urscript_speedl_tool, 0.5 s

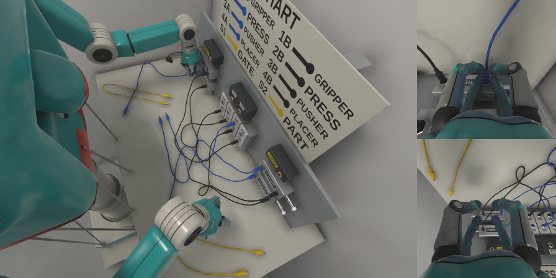R 69 604 86, 40 90 18, 29 -31 91, 30, tips 0 -22 123, 22 0 123, 0 22 123, -22 0 123. L -9 690 703, 14 99 6, -92 10 37, 20, tips 0 17 122, 15 0 122, 0 -17 122, -17 0 122. Base. Camera 764, 8 88 47, 100 -9 0

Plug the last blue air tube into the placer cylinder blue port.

speedl(in_tool([0.000, 0.000, 0.000, 0.00, 0.00, 0.00]), a=5) # right
rq_move(194) # right
set_thumb([0.000, 0.000, 0.000]) # right
set_index([0.000, 0.000, 0.000]) # right
set_middle([0.000, 0.000, 0.000]) # right
set_ring([0.000, 0.000, 0.000]) # right
speedl(in_tool([0.026, 0.009, -0.103, 0.03, -0.09, -0.30]), a=5) # left
rq_move(195) # left
set_thumb([0.000, -0.002, 0.001]) # left
set_index([-0.001, 0.000, 0.000]) # left
set_middle([0.000, 0.002, 0.000]) # left
set_ring([0.000, 0.000, 0.000]) # left
set_base([0.000, 0.000, 0.000])
